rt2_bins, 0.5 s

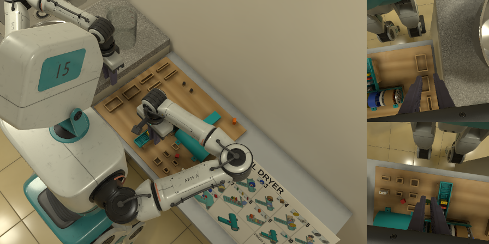R 309 -66 100, 0 -1 -100, 1 100 -1, 13. L 334 205 157, 0 0 -100, 1 100 0, 28. Base. Camera -56 -466 1279, 37 29 -89, 72 -69 7

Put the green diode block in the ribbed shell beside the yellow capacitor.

0 124 163 104 129 129 128 255 128 128 128 128 128 128 200 128 128 128
